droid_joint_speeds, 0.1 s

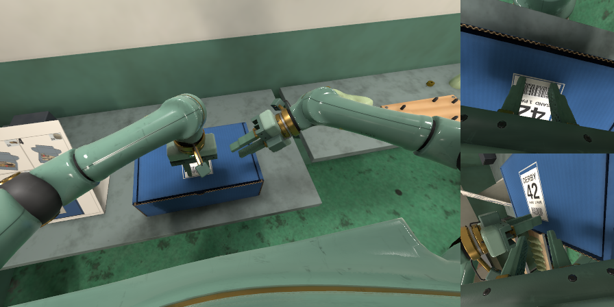R joints 44 52 -65 107 120 -54 43, 388 -97 197, 0 83 -56, 0 -56 -83, 32. L joints 53 13 -72 94 97 -123 115, 384 17 137, -3 0 -100, 1 100 0, 36. Torso joints 476. Base. Head -12 57. Camera 97 -14 650, 53 -11 -84, -20 -98 0

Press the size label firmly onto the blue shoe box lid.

[0.00, 0.00, 0.00, 0.00, 0.00, 0.00, 0.00, 0.71, -0.03, -0.02, 0.04, -0.15, -0.11, 0.09, -0.19, 0.67, 0.000, 0.000, 0.000, 0.00, 0.00, 0.00]
